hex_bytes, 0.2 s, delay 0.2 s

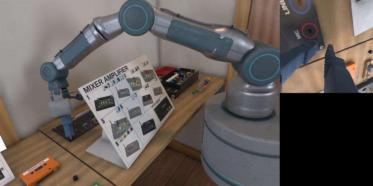R -311 445 605, 12 94 -31, 34 -33 -88, 22. Base. Camera 1282, -3 43 90, 100 7 0

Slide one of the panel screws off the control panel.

8027EB84B800800800DD4800800800
